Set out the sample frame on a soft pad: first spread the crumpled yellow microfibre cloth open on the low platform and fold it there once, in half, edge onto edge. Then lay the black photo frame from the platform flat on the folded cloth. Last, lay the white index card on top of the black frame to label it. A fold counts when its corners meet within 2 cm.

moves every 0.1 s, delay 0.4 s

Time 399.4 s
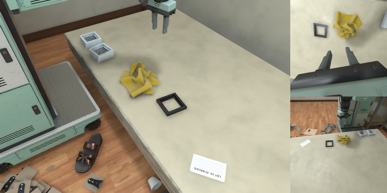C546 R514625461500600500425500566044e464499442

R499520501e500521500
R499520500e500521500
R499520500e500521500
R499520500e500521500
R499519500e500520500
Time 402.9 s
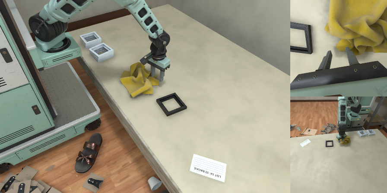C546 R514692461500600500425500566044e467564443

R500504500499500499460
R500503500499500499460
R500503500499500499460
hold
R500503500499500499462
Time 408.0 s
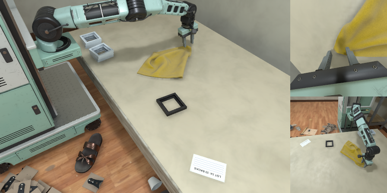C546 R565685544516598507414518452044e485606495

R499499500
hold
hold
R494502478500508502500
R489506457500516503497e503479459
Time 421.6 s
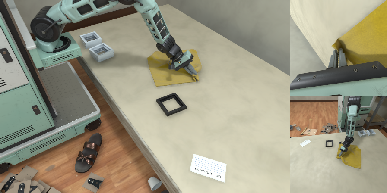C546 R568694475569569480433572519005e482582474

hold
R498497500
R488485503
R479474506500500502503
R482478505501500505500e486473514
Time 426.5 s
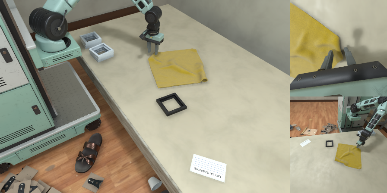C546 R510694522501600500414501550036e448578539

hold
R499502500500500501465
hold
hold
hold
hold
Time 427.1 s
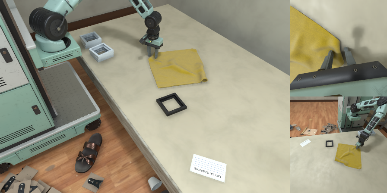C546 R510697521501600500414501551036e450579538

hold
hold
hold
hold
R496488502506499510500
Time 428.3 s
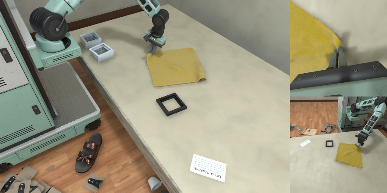C546 R506688523470594518419465547005e460578527

R473499509510496517500
R465504512505495508500
R460508514502494503500
R461508514500494501500
R475505509
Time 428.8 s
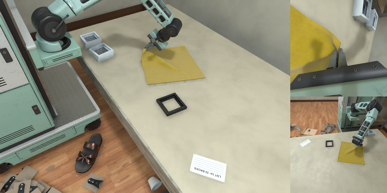C546 R496685526434567534440426530005e472589518

hold
hold
hold
hold
hold
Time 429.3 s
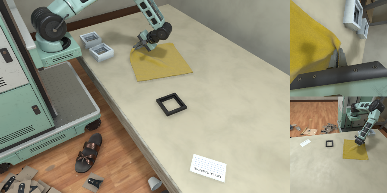C546 R481688531430565530440424525005e467586524

R503507499
R506514497500500499500
R509516495500500498500
R511513495499500497500
R508507497
R503502499
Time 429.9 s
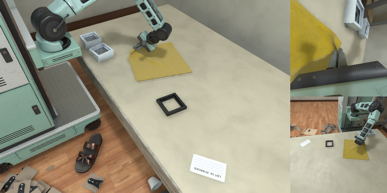C546 R483691531430565529440424525005e468589524

hold
hold
hold
R491499504e497494501
R483499507
R479498510
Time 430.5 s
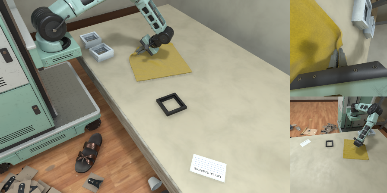C546 R486695529431567529438426526005e470593523

R481499509
R488499506
hold
hold
R499499500
hold
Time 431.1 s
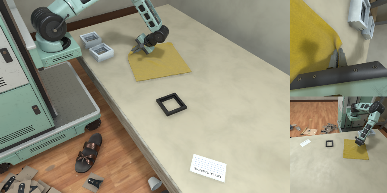C546 R478695533432567529438426526005e466589526

R499498500500500500510
R500497500500500500508
R500497500500500500519
hold
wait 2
R500500499500500499500
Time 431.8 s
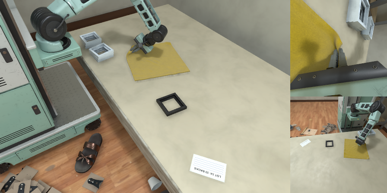C546 R478694533431567529438426526014e466588527

hold
R505494497499500498500
R515481494498500496500
R520476494496500491505
R517484497493500483500
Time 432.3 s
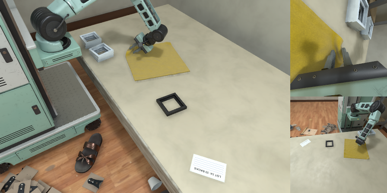C546 R478694533431567529438426526023e466588526

R512492500490500477508
R510494501489500474500
R510493501489500474503
R511492500489499475500
R511491500489499475503
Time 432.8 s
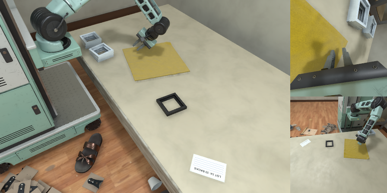C546 R485687531444580523426440531032e457576529

R511491501489500474500
R509493501491500479500
R504496500495500489500
R501498499
hold
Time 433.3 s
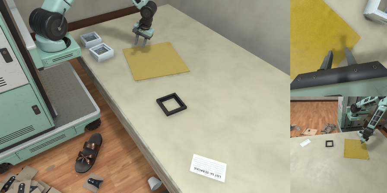C546 R491683532486599506409485538038e436565538

hold
hold
hold
R507500505500487500500e508500495
R515501511500473500500
R520501513500467500500
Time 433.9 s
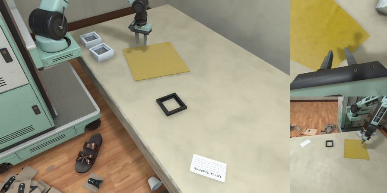C546 R493682532500600500408500538038e431564540

R519501513500467500500
R519500513500467500500
R519500513501467500500
R519500513501467500500
R519500513500468500500
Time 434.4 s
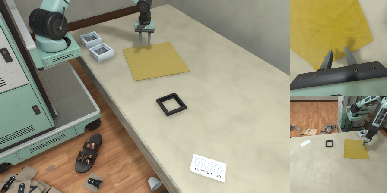C546 R500683537500600500400500497038e437566538

R519500513500468499500e515507493
R519501513500467499500e516507492
R519500512501467500500
R518500513500467500500e513512498
R519500513500468499500e510516503
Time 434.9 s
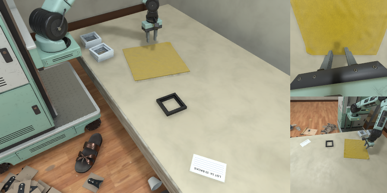C546 R510683544500600500419500441038e445570536

R519501513500467499500e508519506
R519500512501467500500e510518503
R518500512501468500503e509519503
R517501512500468500500
R517504512500469500500e511520500
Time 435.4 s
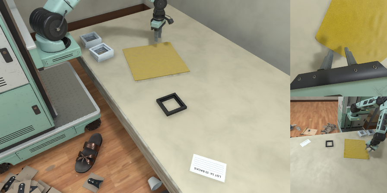C546 R520684551500600500467500406038e451577535

R520510514500475500500e514529501
R522515514500483499500e516534500
R514512510501491500500e510525499
R505503504501497500500e504508498
hold
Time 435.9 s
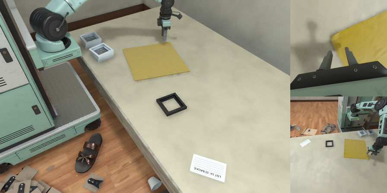C546 R530686557499600500521500402041e457588536

hold
hold
R500510499
R501521497
R501522497500499500500
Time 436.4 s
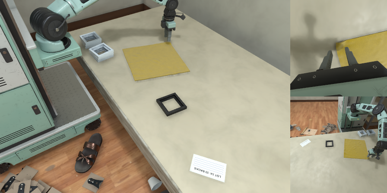C546 R533690560499600500529500404041e460595536

R500514499500499499489
R500507497
R501502495500500500479
R501502493
R501501493500500500490
R502501492
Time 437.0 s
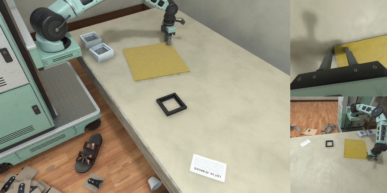C546 R534698559500600500530500405034e462599536

R502501493
R501501494
hold
hold
R499501499500500500495
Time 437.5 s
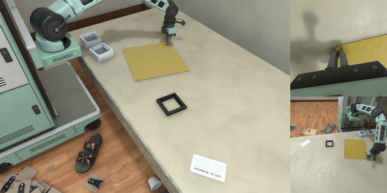C546 R535698556500600500530500405009e462599535

R499501499500500500495
R499501499500501500495
hold
hold
hold
hold
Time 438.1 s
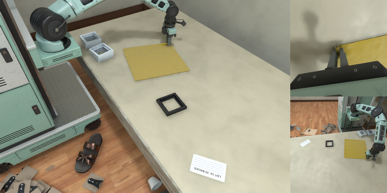C546 R535698555500600500530500405005e463599535

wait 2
R501480493
R503459486
R507448479
R509453472
R512459464
R514467459
R517476453
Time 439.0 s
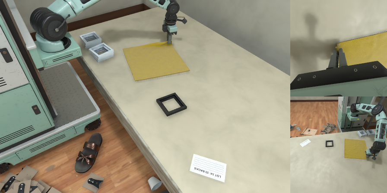C546 R536687552500600501530501404005e461589532

R517485451
R518495449
R517504450
R516515452
R515524455
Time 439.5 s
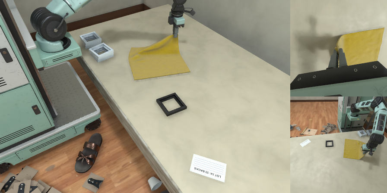C546 R544670531500600501530501404005e465580522

R514532460
R512535467
R507523480
R502508492
hold
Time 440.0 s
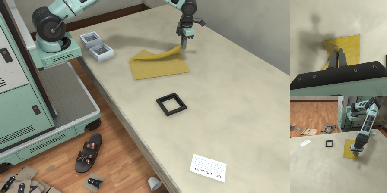C546 R553679505500600501530501404005e475587510

R499499500
hold
hold
hold
R499498501
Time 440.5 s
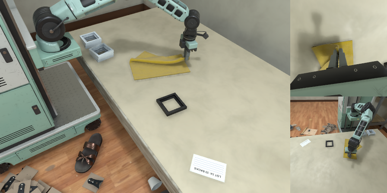C546 R555686499500600500529500404005e478591507

hold
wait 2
R502509494
R503518488
R504524484
R504521486500499500519
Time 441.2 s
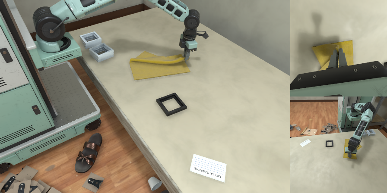C546 R555685500500600500530500404005e478591507

R502514491
hold
hold
hold
hold
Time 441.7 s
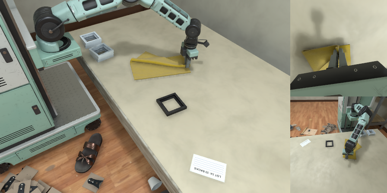C546 R557696493499600500530501405016e482599503

R500497500
R500486500
R500474500500500500514
R500468500
R499470500
R499480500
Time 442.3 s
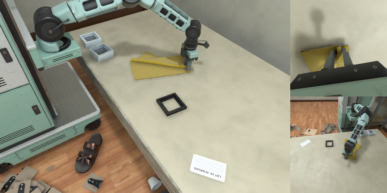C546 R557694493499600500530501405024e481598503

hold
hold
hold
hold
hold
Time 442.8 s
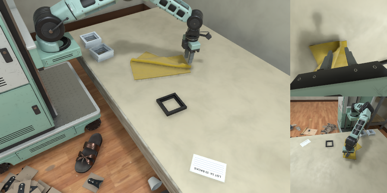C546 R557683493499600500530501405038e479591504

R482499512500510500500
R464500525500520500500
R455499533500525499500
R455500530499525500500
R455500530500524500500
R455501531500524500500
R456501531500524500500
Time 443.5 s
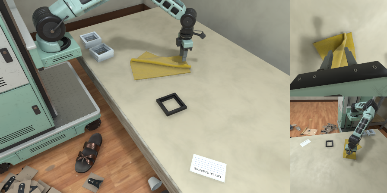C546 R543683503500600501503501400038e472583514

R456501531500524501500
R456501530500525501500e467488525
R456503530500524500503e467490524
R458510529500519500500e470495522
R462516526500514500500e476501520
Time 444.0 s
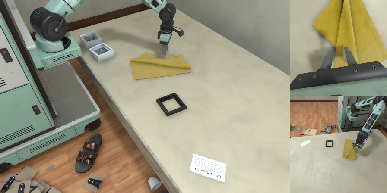C546 R520684519500600501460501408038e455574530

R476512515499508501500e487503512
R491504506e495502505
R499499500500500500500e500501500
R500499500
hold
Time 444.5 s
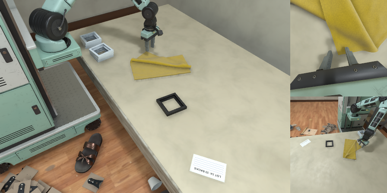C546 R503689530500600500437500422041e441572540

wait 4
R500499499
hold
hold
hold
R501511500
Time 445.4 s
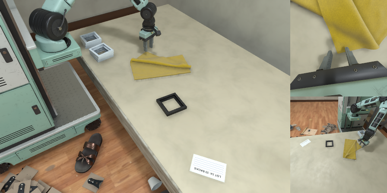C546 R503690530500600500437500422041e441573540

R502521501
R501522500
R500514500500500500489
R498507498
R496502496500500500479
R495501494
